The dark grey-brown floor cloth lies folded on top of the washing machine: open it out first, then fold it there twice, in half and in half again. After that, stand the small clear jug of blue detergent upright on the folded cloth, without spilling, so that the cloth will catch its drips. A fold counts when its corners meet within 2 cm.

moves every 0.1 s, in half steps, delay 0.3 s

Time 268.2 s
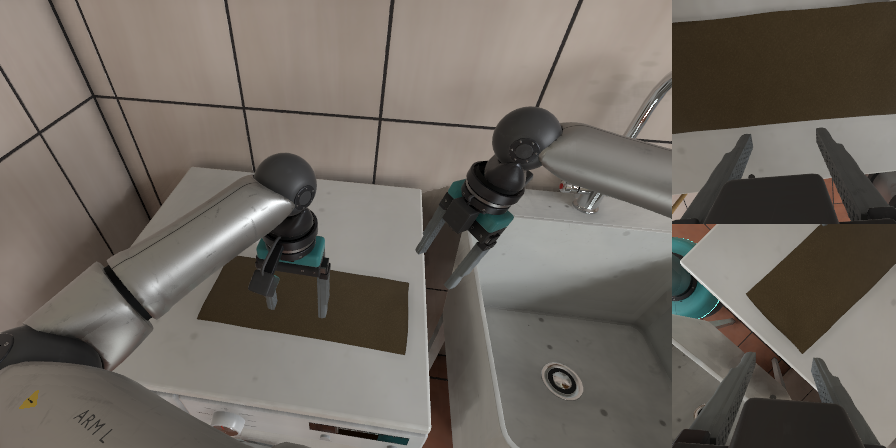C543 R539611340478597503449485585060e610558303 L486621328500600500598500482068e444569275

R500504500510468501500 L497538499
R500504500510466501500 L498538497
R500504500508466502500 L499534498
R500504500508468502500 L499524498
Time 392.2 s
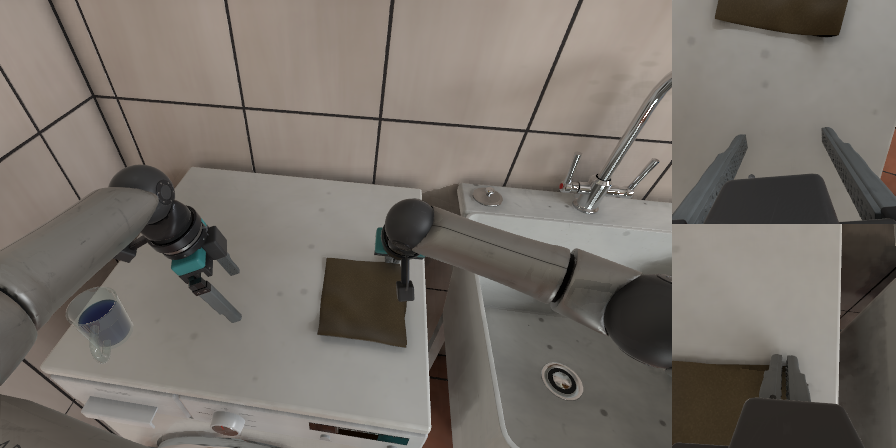C543 R528636366505586551599500490004e580579297 L460625337527596511522505403080e438557264

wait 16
R503502501
R504502500
R506502498
R508502497
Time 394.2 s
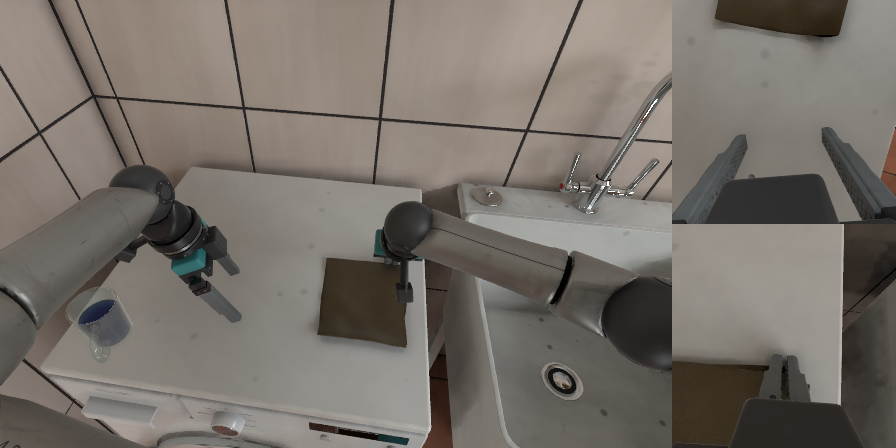C543 R527637367505586551599500490004e580580297 L460625337527596511522505403080e438557264

R510502496
R510502496
R508502497
R508502497
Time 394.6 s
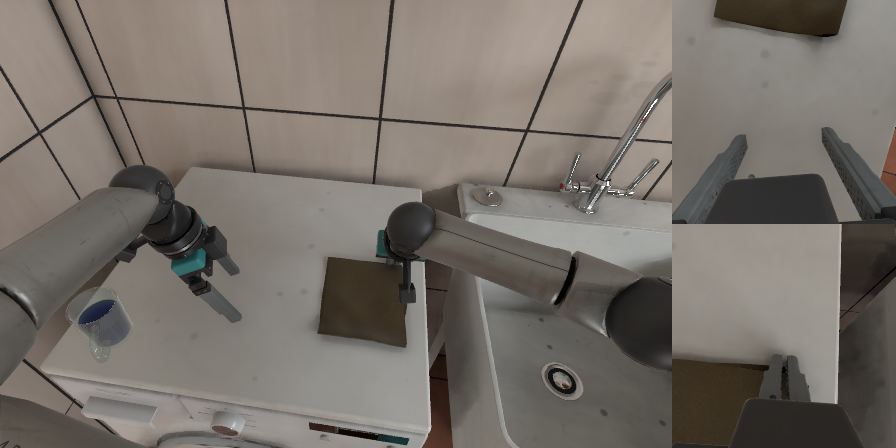C543 R529637366505586551599500490004e581580297 L460625337527596511522505403080e438557264

hold
hold
hold
hold
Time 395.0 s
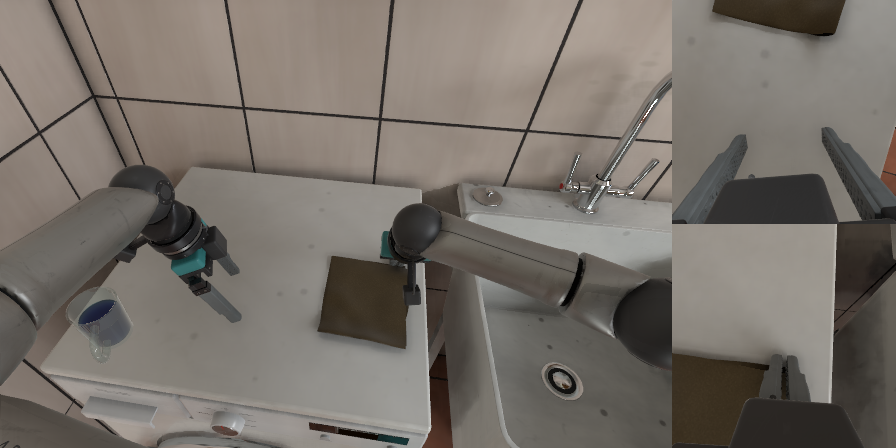C543 R530637366505586551600500490004e584581297 L460625337527596511522505403080e438557264

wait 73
R500490500 L518494514499506498490
R502478499 L536490527498510497478
R500470493496502500500 L546488532498514494500
R501468478491502501500 L548488531500514496477
R498460459485502502500e514482510 L549488533500514496500e522520543
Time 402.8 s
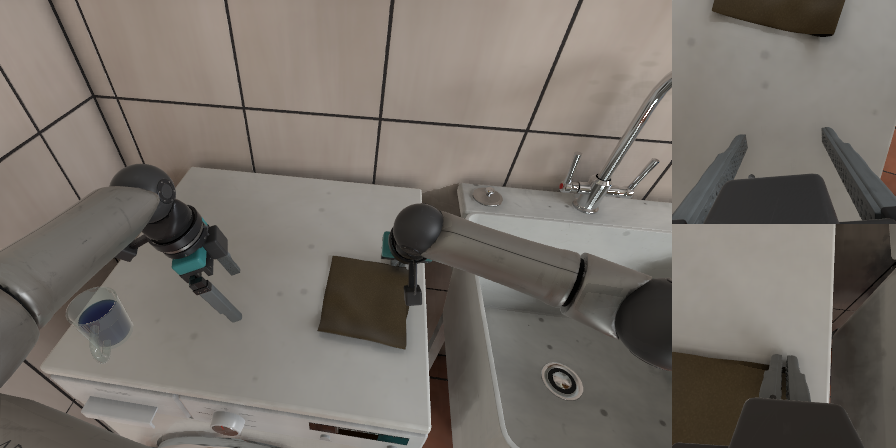C543 R530636365505586551599500490004e584581297 L462624338528596511520505402078e438558265

R500458443481506503504e514480510 L552488531500514496485
R494464430476506503500 L560492528500516496500
R488476420476506503504 L570496525498516497491
R481488417478506502500 L580498523498514497500
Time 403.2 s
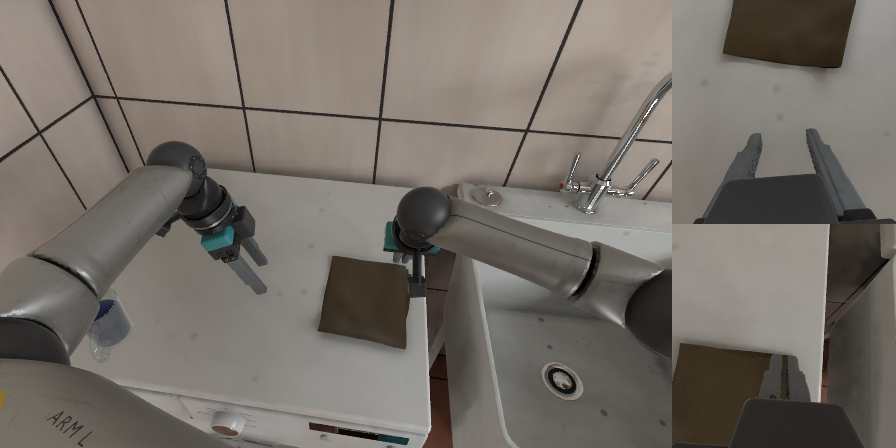C543 R530629360505589545599500489004e586578299 L472622345532595507510504401046e442564274

R478496417479506504503 L585502519499514498491
R475500414479504504500e494502499 L589504517499516498500
R478502419481504503500e499486506 L591504516499516498492
R483504432482504502500e499484506 L591506516498514497500
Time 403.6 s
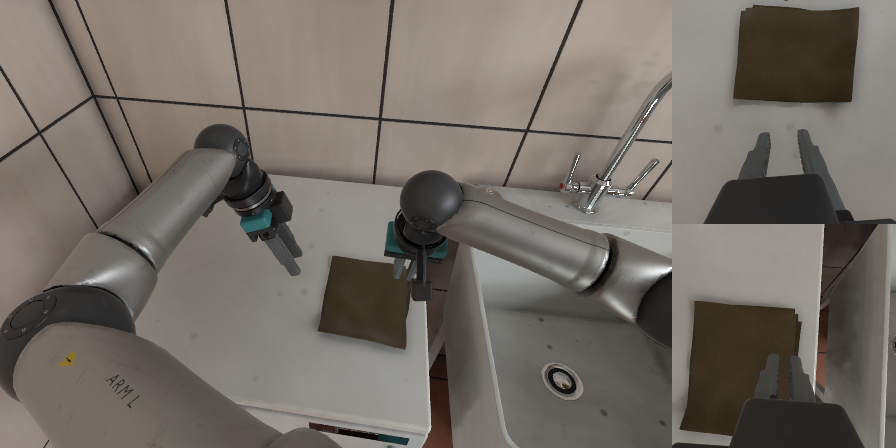C543 R528624344505595530599500484010e587577299 L487620351535594501498502400029e449568284

R486510445485504502500e499492503 L589506517498514497495
R491520468489502502500e500502500 L585508515499514498500
R495530484496502500503 L579512509499514498500
R498532494 L563514506
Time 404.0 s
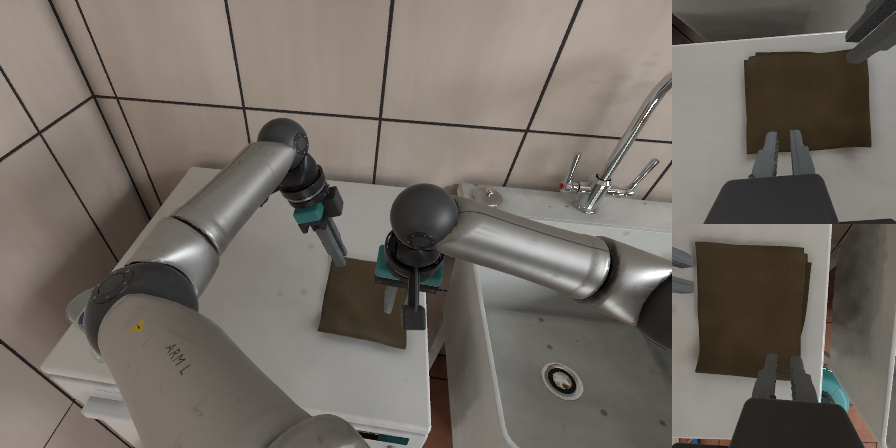C543 R523624327503599516598500481013e587577299 L506621354536593496487501401012e459572294

R499528498 L548520501500502500500
R500516500 L537524495
L536526494
L535528492
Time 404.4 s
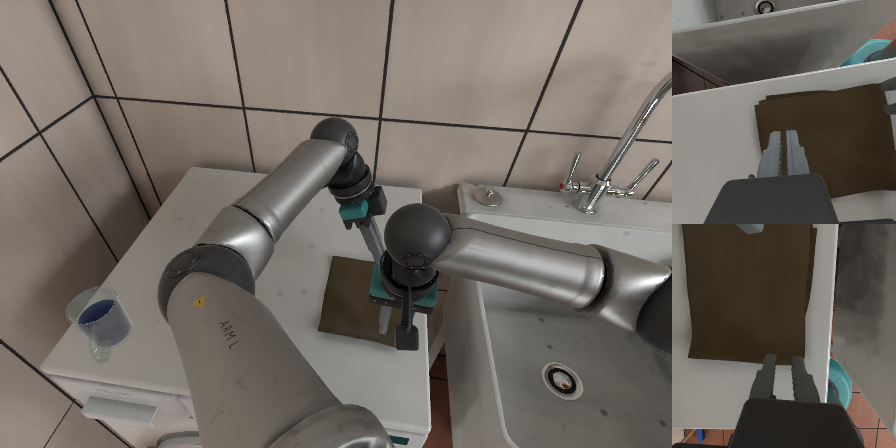C543 R522630322503599512598500479016e586578299 L523623356537593492478500402005e469575301

L535528492
L532528494
L527524495
L517514497
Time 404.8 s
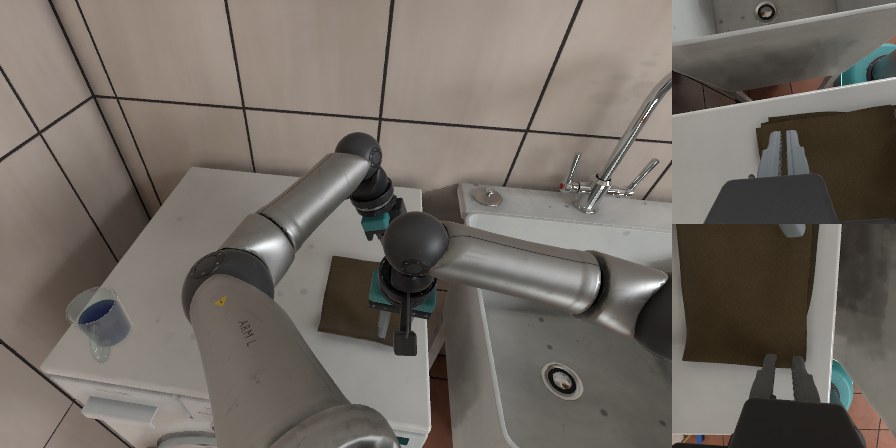C543 R522632322503599512598500479016e586579298 L531629355537593492478500402005e473578302

hold
hold
hold
hold
